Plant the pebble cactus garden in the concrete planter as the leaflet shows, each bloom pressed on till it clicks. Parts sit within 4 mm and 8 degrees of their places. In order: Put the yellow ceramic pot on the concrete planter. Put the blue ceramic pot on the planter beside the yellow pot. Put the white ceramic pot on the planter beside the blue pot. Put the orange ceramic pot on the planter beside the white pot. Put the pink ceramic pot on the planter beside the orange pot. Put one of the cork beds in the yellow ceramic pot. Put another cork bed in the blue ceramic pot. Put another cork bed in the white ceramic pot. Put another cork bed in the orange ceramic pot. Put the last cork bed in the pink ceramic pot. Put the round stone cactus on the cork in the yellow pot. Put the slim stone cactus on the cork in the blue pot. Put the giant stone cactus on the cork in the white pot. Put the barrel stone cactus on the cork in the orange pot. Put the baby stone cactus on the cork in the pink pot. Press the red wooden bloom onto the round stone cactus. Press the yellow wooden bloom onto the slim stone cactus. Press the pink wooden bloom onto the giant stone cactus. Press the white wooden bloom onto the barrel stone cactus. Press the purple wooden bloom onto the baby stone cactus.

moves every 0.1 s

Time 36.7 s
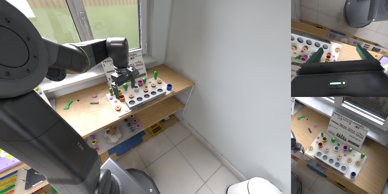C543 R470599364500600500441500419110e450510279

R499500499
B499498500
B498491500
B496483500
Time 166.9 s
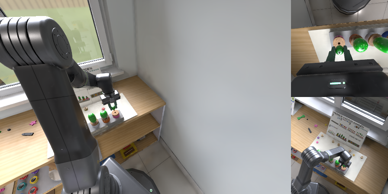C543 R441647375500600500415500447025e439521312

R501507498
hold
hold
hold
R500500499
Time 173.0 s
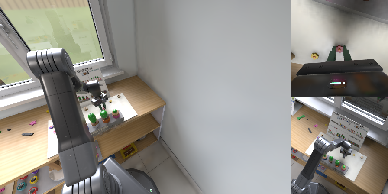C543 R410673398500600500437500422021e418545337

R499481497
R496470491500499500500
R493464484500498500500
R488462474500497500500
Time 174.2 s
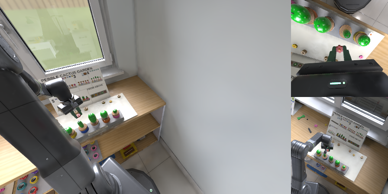C543 R388642355500600500449500414021e419519298

R477491452500496500500
R479495457499496500500
R483500465499497500500
R489505477499498501500
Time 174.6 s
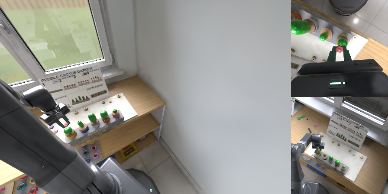C543 R380640339501600500453501412021e420516287

R495507488
R498505496
R500502499500500500500
hold
hold
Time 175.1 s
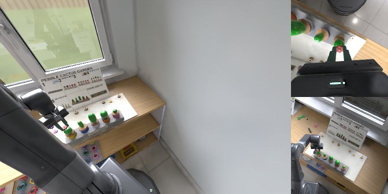C543 R379643336500600500454500411021e418516287

hold
R500501500
R500503500500499500500
R500505500
R501506499
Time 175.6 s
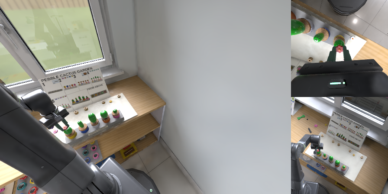C543 R379644336500600500455500411021e417517288

R501505499
R501505499
R501504499
hold
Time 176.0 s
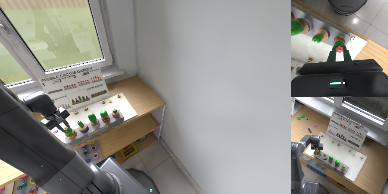C543 R379646336500600500455500411021e416517288

hold
R500501499500500500514
R500500499500500500512
hold
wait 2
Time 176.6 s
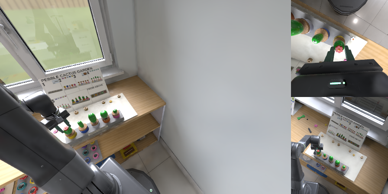C543 R379646336500600500455500411033e416517288

R500498500
R501491500
R502483501
R505481507500502500500
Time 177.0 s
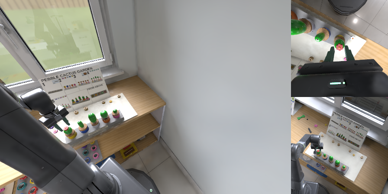C543 R379641337500600500454500411033e419516287

R509485517500504500500
R515492532500507500500
R521498544500509500506
R524503550500510500500
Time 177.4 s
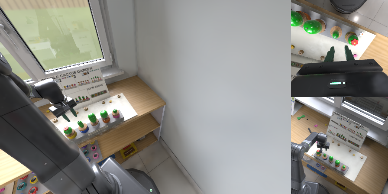C543 R385638350500600500446500416033e421517292

R525505550500511500500
R525506550501511499500
R525507549501511499500
R525508549500511500500
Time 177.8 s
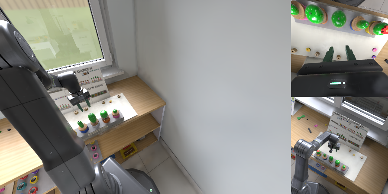C543 R397642374500600500431500427039e421522306

R525508550501511500500
R525509549501511500500
R524510549501511500500
R524514548501511499500
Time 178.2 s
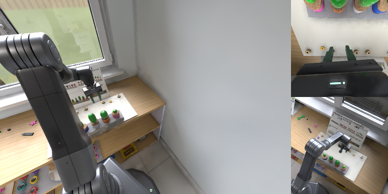C543 R408646396500600500420500440039e422530322

R523518546500510499500
R520523541500510500500
R517527535501510500500
R513531525501509500500
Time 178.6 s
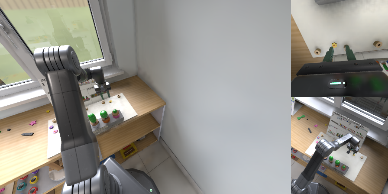C543 R416657414500600499412500453039e424543338

R508532516501507500500
R504525508501504500500
R501516502501502500500
R500507499
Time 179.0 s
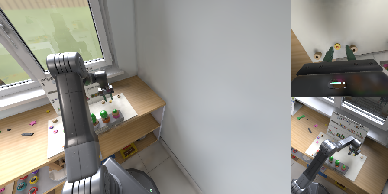C543 R418667417500600500409500458039e424551345

hold
hold
hold
hold
R501490500500501500500
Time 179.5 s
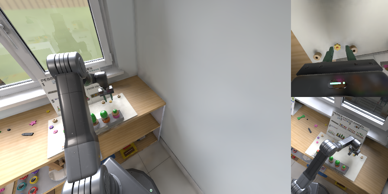C543 R418668417500600500409500458039e424551345

R501483500500502500500
R503489502500504500500
R504500505500505500500
R503509504500504500500
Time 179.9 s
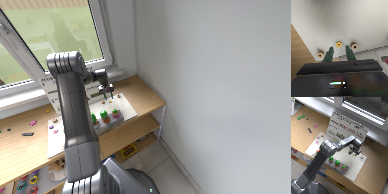C543 R419665419500600500407500464039e425550344

R502511500500503500500
R501507499
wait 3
R500499498
R500500498
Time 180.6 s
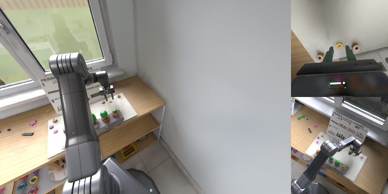C543 R420668419500600500406500466039e425552346

R500506499
R500513499
R500513499
R500509498
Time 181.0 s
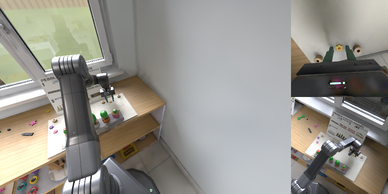C543 R419673419500600500406500466039e424554347

R500504498
hold
hold
R501499499501500500475
hold
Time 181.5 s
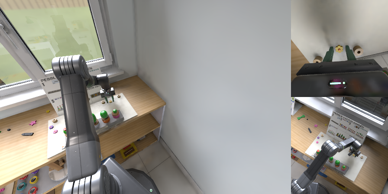C543 R420673419500600500406500465039e424555348

hold
hold
hold
hold
